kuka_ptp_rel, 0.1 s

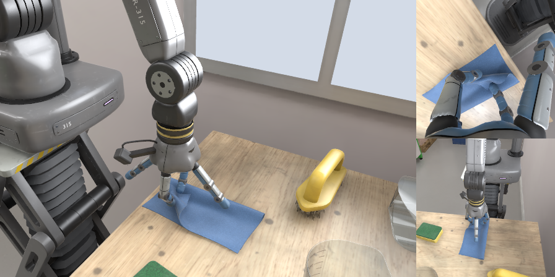R joints 1 42 117 -1 22 -96, 356 -5 24, -1 0 -100, -10 99 0, 22, tips 0 -18 123, 96 0 109, 0 18 123, -95 0 110. Torso joints 340. Camera 615 -415 455, -37 76 -54, 89 45 3

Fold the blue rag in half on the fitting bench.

PTP_REL {A1 0.00, A2 -0.22, A3 0.04, A4 0.00, A5 0.17, A6 0.00}
GRIP(22.3)
